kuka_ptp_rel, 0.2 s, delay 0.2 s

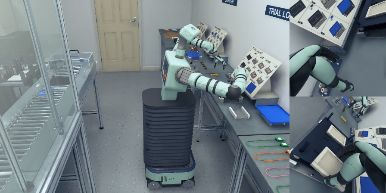R joints 75 64 -58 113 116 -66 2, 460 -97 107, 0 2 -100, 21 98 2, 53, tips 13 5 105, 17 70 105, 3 71 105. L joints 77 99 -67 122 107 -54 28, 473 289 142, -1 0 -100, -85 53 1, 66, tips 12 0 105, 18 -79 106, 4 -78 105. Torso joints 212. Base. Camera -231 -1599 877, 1 88 -47, 100 -3 -3

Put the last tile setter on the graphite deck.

R: PTP_REL {A1 0.41, A2 -2.61, A3 -0.57, A4 -1.61, A5 0.53, A6 -0.89, A7 -1.74}
R: GRIP(38.1)
L: GRIP(65.7)
